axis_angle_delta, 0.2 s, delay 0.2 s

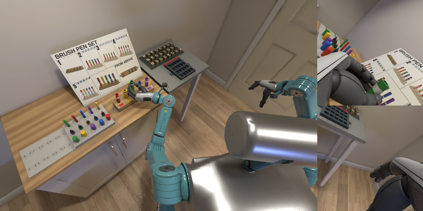R 484 -296 140, 0 0 -100, 100 0 0, 96, tips 15 -12 123, 21 106 124, 4 106 125. L 620 357 113, 85 53 -1, 53 -85 0, 13, tips 15 -33 124, 22 -60 125, 4 -61 126. Base. Camera 53 309 742, 56 -11 -82, -10 -99 6

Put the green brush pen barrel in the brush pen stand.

left position: 0.0 0.1 -1.1; rotation: -0.15 -0.99 -0.02 0.8; gripper: 0.0; thumb: 0.1 -1.5 -0.4; index: -0.1 0.9 -0.3; middle: 0.0 0.6 -0.2
base: 0.0 0.0 0.0
